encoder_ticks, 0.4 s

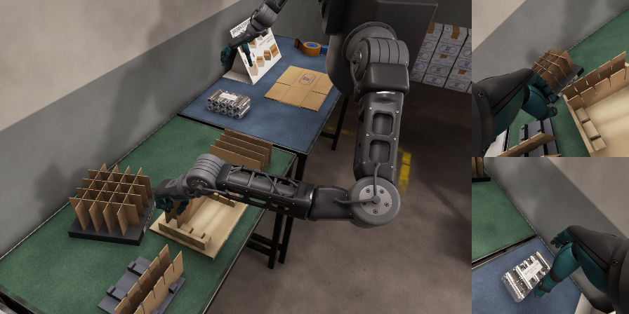R joints 1 119 -38 138 26 -27 89, 374 -390 1047, 0 0 -100, 100 0 0, 96, tips 15 -12 123, 21 106 124, 4 106 125, -13 107 122. L joints 2 54 -10 103 60 -52 -10, 520 376 963, 4 -2 -100, -91 40 -5, 13, tips 14 -33 124, 23 -61 125, 6 -61 125, -10 -40 66. Torso joints 480. Camera 353 1003 1678, 0 -77 -64, -100 -3 3
2059,3396,1619,3621,2345,1735,3063,96,15,-12,123,21,106,124,4,106,125,-13,107,122,2070,2666,1939,3216,2735,1452,1934,13,14,-33,124,23,-61,125,6,-61,125,-10,-40,66,480

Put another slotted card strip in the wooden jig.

2059,3397,1619,3621,2345,1735,3063,96,15,-12,123,21,106,124,4,106,125,-13,107,122,2166,2677,1935,3022,2872,1424,1735,14,14,-33,124,23,-61,125,6,-61,125,-10,-40,66,480
